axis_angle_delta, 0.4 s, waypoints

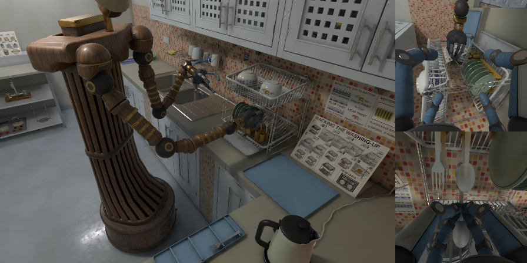R 866 262 234, 64 77 4, -60 46 65, 4, tips 0 -8 178, 9 2 179, 1 15 179, -13 -2 178. L 498 411 322, 78 -55 -32, -61 -53 -59, 130, tips 0 75 179, 74 0 179, 0 -75 179, -74 0 179. Base. Camera 799 -1179 980, -20 82 -54, 97 24 0

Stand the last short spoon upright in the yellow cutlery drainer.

right position: 0.4 0.5 0.0; rotation: -0.14 0.67 -0.73 0.1; gripper: 0.0; thumb: 0.0 1.4 -0.9; index: -2.2 -0.2 -1.4; middle: -0.1 -2.1 -1.2; ring: 1.8 0.2 -1.1
left position: 0.0 0.0 0.0; gripper: 13.0; thumb: 0.0 0.0 0.0; index: 0.1 0.0 0.0; middle: 0.0 0.0 0.0; ring: -0.1 0.0 0.0
base: 0.0 0.0 0.0
